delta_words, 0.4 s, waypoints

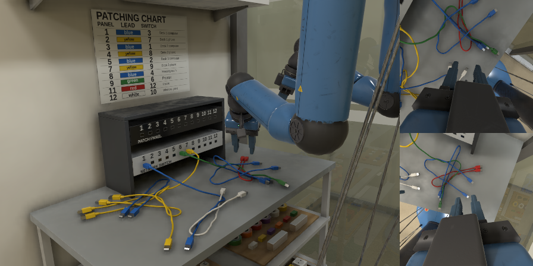R 268 196 1138, -35 91 23, 27 -14 95, 24. L 127 288 958, 10 90 43, 94 5 -33, 39. Base. Camera 437, -1 24 97, 100 4 0

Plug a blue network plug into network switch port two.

R right 104 up 24 away 25 tipaway 2 ccw 7 tipright 2 L right 92 down 50 away 123 tipaway 1 cw 12 tipright 3 B500500500
